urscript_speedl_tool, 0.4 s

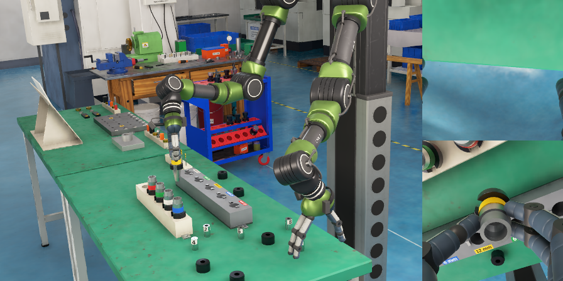R -161 607 1840, -1 100 0, -14 0 99, 23, tips 0 -20 145, 12 20 146, -12 20 146. L 233 694 1305, 0 100 0, 90 0 43, 126, tips 0 75 145, 12 -74 147, -12 -74 147. Base. Camera 781, -2 29 96, 100 6 0

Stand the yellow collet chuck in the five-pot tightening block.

speedl(in_tool([-0.159, -0.091, 0.005, -0.01, 0.01, -1.13]), a=5) # right
rq_move(238) # right
set_thumb([0.000, 0.000, 0.000]) # right
set_index([0.000, 0.000, 0.000]) # right
set_middle([0.000, 0.000, 0.000]) # right
speedl(in_tool([0.000, 0.000, 0.000, 0.00, 0.00, 0.00]), a=5) # left
rq_move(0) # left
set_thumb([0.000, 0.000, 0.000]) # left
set_index([0.000, 0.000, 0.000]) # left
set_middle([0.000, 0.000, 0.000]) # left
set_base([0.000, 0.000, 0.000])
